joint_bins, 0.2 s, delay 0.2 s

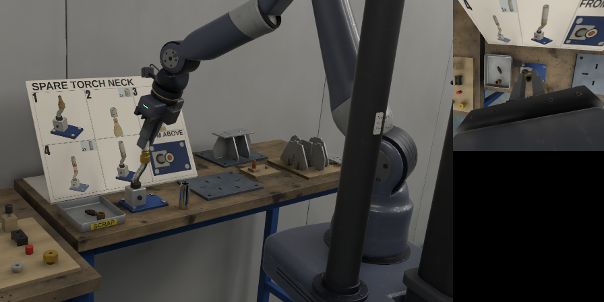R joints -35 33 87 0 38 1, 500 308 159, 31 22 -92, 56 -83 0, 16. Torso joints 542. Base. Camera -654 675 513, 86 -43 -29, -43 -90 8

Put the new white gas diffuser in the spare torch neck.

128 128 128 128 128 128 25 128 128 128 128
